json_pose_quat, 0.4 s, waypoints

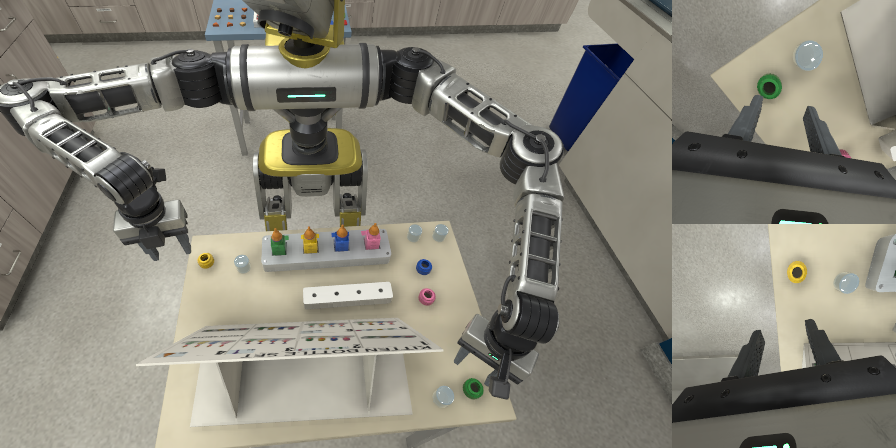R 337 -287 986, 0 0 -100, -20 98 0, 52. L 581 297 908, 8 -8 -99, -67 -75 0, 53. Base. Camera 747 8 1614, -59 6 -81, 7 100 2
{"right": {"position": [0.337, -0.287, 0.986], "rotation": [0.002, 0.100, -0.995, 0.002], "gripper": 0.052}, "left": {"position": [0.581, 0.297, 0.908], "rotation": [0.022, 0.933, -0.355, 0.051], "gripper": 0.053}, "base": [0.000, 0.000, 0.000]}

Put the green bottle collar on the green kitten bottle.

{"left": {"position": [0.608, 0.309, 0.889], "rotation": [0.017, 0.941, -0.334, 0.057]}}
